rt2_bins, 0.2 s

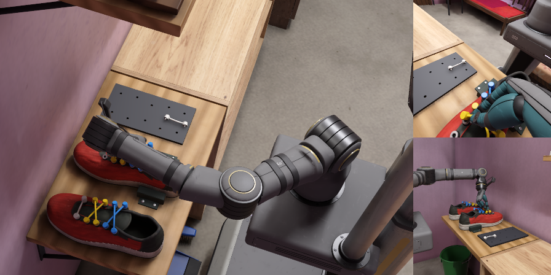R 518 70 99, 41 -33 -85, -90 -30 -31, 0, tips 13 34 105, 14 43 106, 6 37 54. Base. Camera 217 901 1515, 7 -54 -84, -95 -30 11

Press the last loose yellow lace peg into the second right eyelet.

0 128 128 128 128 127 129 254 128 128 128 128 128 128 128 128 128 128 128 128
